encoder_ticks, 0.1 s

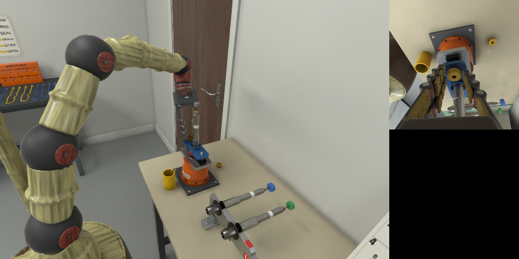R joints -27 15 16 79 -18 86 -44, 552 174 1016, -10 -39 -91, 96 -26 1, 33. Torso joints 58. Camera 130 -501 1506, 47 72 -51, 84 -54 2
1739,2220,2230,2945,1846,3030,1551,33,58

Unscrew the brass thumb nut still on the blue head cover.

1786,2280,2212,2878,1932,3116,1770,33,58
